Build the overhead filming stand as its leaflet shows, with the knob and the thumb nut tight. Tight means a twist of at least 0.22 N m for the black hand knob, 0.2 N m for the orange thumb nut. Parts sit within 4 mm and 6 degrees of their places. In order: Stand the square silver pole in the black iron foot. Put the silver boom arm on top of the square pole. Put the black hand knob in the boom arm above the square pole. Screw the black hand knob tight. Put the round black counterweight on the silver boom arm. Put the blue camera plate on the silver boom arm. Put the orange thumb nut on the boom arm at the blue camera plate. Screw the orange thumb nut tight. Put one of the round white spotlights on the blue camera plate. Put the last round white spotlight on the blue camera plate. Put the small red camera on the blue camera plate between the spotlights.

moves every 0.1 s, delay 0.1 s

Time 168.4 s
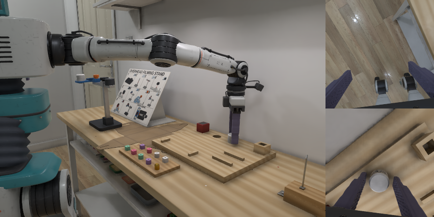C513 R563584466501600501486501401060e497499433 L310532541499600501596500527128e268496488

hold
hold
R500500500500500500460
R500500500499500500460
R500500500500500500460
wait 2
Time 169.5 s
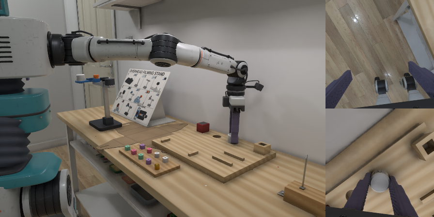C513 R563584466501600500486501401041e497499433 L310532541499600501596500527128e268496488

R501473498500500500490
R501465498
R500468500
R500479501
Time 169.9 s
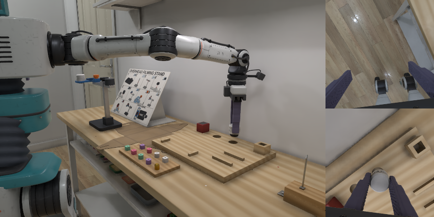C513 R564570466501600500486501401041e497493431 L310532541499600501596500527128e268496488

R500491501
R500498500
hold
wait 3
R486490510500499500500
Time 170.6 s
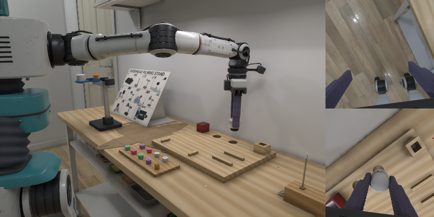C513 R564568466501600500486501401041e497492432 L310532541499600501596500527128e268496488

R471480521500497500500
R461477527500492500500
R456479532500488501500
R454481534500484501500
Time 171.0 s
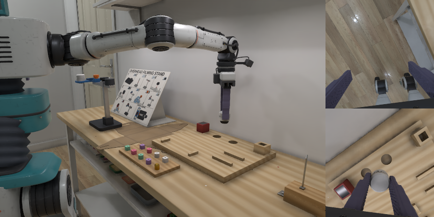C513 R550560476502600500494501400041e493485425 L310532541499600501596500527128e268496488

R453483534500480501500
R452483535500477502500
R451483536500477502500
R450485538500477501500
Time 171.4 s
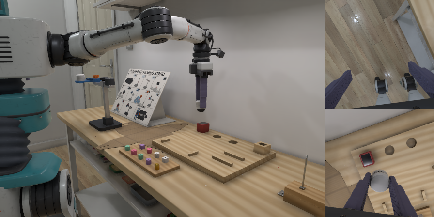C513 R529552491501600500525500403041e493481425 L310532541499600501596500527128e268496488

R450487538500477501500e507501517
R452486535500477501500e508503520
R454484534500477501500e508502523
R453483534500477501500e509502529
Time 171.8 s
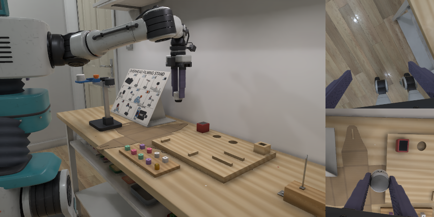C513 R507546506501600501557500418041e496481434 L310532541499600501596500527128e268496488

R452485535500477500500e510505535
R451486534500477500500
R451486534500477501500
R453487534500477501500
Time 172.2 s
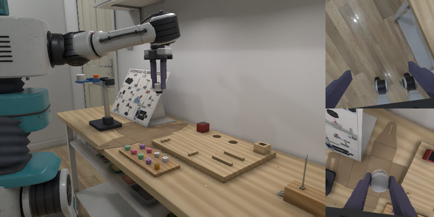C513 R485539521501600500583499444041e500484451 L310532541499600501596500527128e268496488

R455489534500478501500
R455489534500478500500
R456489533500479500500
R469493522500485500500
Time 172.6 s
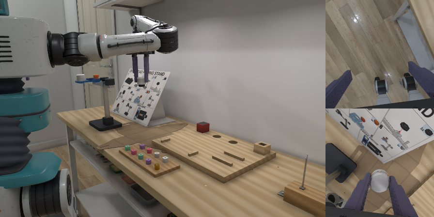C513 R465533536501600500597499475041e497493478 L310532541499600501596500527128e268496488

R484497511501493500500
R492498505501496501500
R493498505500496501500
R492498506500496500500
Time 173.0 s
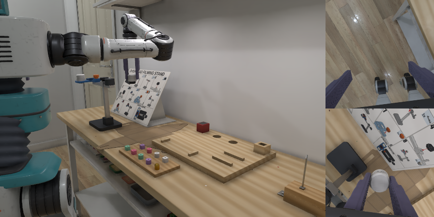C513 R457532541500600501599500488041e495496485 L310532541499600501596500527128e268496488

R492498506500497500500
R493498506500497500500
R493498506500496500500
R492498506501496500500
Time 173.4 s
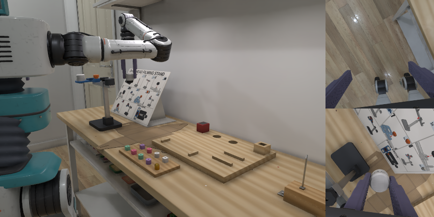C513 R454531544500600500600500493041e493496490 L310532541499600501596500527128e268496488

R492498505501496500500
R492498505500496500500
R488497509500494500500
R473493520500487500500
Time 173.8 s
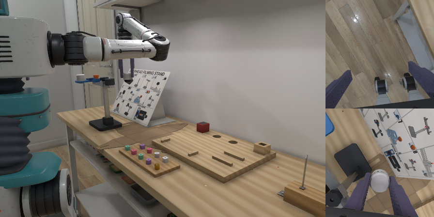C513 R450530546500600501600500500041e490495494 L310532541499600501596500527128e268496488

R459489530500481500500e473483538
R453489535500480500500e468478539
R453490535501483500500e466475534
R455491533501488500500e464474529
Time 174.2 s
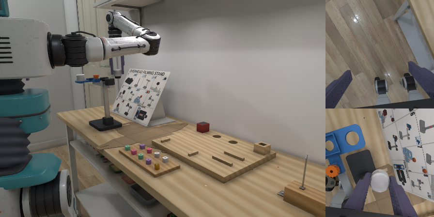C513 R432526559500600500596500527041e476486511 L310532541499600501596500527128e268496488

R458492529502492500500e465477524
R468500521e475485516
R480508513501499501500e486494509
R492507506
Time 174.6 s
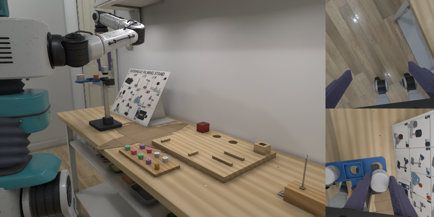C513 R416524570501600501593498536041e464479518 L310532541499600501596500527128e268496488

hold
hold
R499503499
R499507499
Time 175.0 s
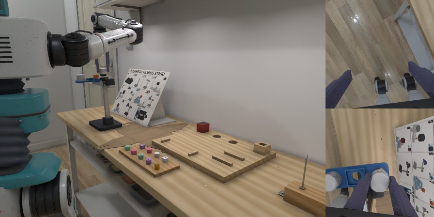C513 R415526571500600501593499536041e464479518 L310532541499600501596500527128e268496488

R499508499
R500507500
R500507500
R500507500
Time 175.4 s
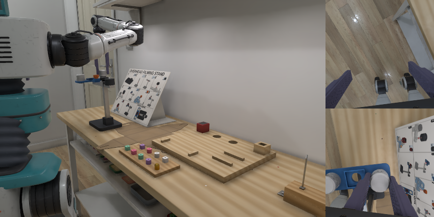C513 R415529571500600501593499536041e465481518 L310532541499600501596500527128e268496488

R500507500
R500507500
hold
hold
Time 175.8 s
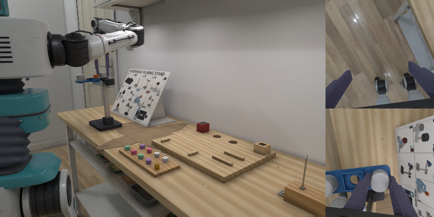C513 R415532571500600502593499536041e465482518 L310532541499600501596500527128e268496488

R500502499499500500517
hold
hold
hold
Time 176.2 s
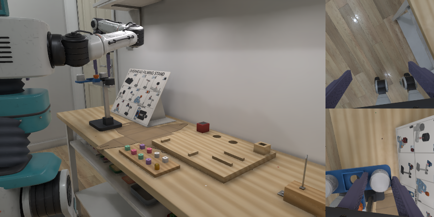C513 R415532571500600501593499536058e465482518 L310532541499600501596500527128e268496488

hold
hold
R507483498
R516467493500501500510
R529471482500505500500
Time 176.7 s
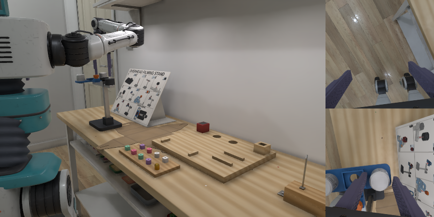C513 R417527570500600501593499536058e467480517 L310532541499600501596500527128e268496488

R542486472500508500500
R549498469500512500500
R551507469499515500500
R550513472499516500500
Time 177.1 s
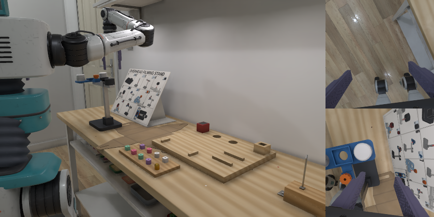C513 R436522558500600502598500522068e483485503 L310532541500600501596500527128e268496488

R550516473499517500500
R550518472499517500500
R550519471499517500500
R550519471499517500500
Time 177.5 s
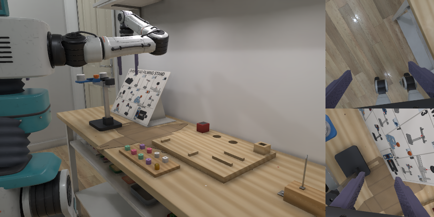C513 R458529546500600501600500496068e495494485 L310532541500600501596500527128e268496488

R549519473499517499500
R548519473500516499500e509520460
R547520472500516500500e507517459
R546522471499517500500e505506456
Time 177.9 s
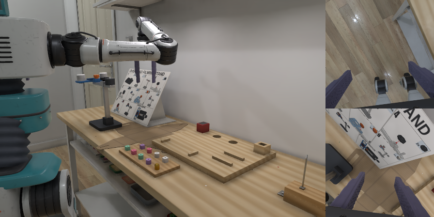C513 R483539532499600501594501467068e500502466 L310532541500600501596500527128e268496488

R547524471499517500500e503493455
R547524471500516500500e501484456
R547522471500516499500e497480459 Le500502500
R548521471500517499500e496486468
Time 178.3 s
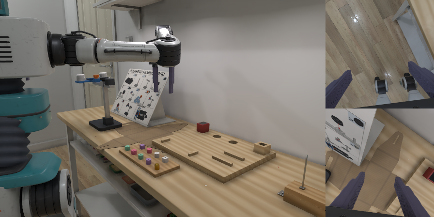C513 R501549521499600500585501447068e500496446 L310532541499600501596500527128e268496488

R548523471500517500500
R547524472501516499500
R545524473500515499500
R543523475500512499500
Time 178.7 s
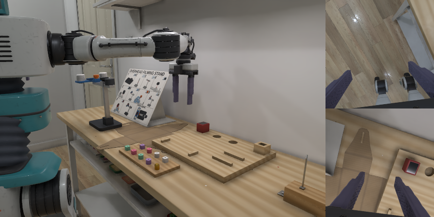C513 R523559509500600501568501427068e499495437 L310532541500600501596500527128e268497488

R540523478500508499500
R530520483500504499500
R519515488
R510508494
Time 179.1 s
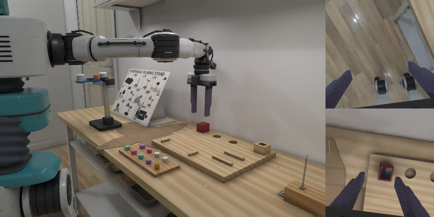C513 R538568500500600501560501420068e498497436 L310532541499600501596500527128e268496488

hold
hold
hold
R498512498500501500488e500508498
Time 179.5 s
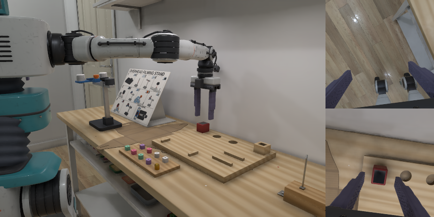C513 R540570499500600501560500420068e498497436 L310532541499600501596500527128e268496488

R497524497 Le499497499
R499526498
R501521500
R501512501
